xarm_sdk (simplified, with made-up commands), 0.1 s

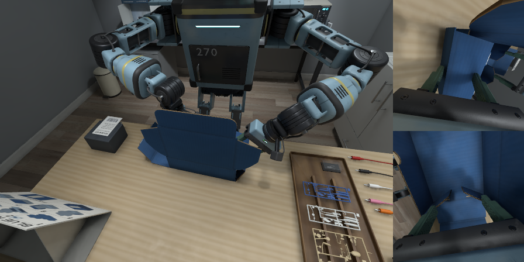R 486 -88 85, 1 0 -100, 100 1 1, 97. L 495 144 83, -3 -62 -78, -4 -78 62, 63. Base. Camera 942 124 602, -69 -21 -70, -23 97 -7
right.set_servo_cartesian([486.3, -87.7, 85.2, 179.5, -0.3, 90.7])
right.set_gripper_position(747)
left.set_servo_cartesian([495.3, 144.1, 83.0, 141.6, 0.2, -2.8])
left.set_gripper_position(485)
base.move(0.0, 0.0, 0.0)

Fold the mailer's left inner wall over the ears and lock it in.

right.set_servo_cartesian([484.3, -90.0, 73.3, 179.9, 0.0, 90.9])
right.set_gripper_position(751)
left.set_servo_cartesian([495.1, 125.2, 83.4, 144.8, 0.0, -2.8])
left.set_gripper_position(482)
base.move(0.0, 0.1, 0.0)
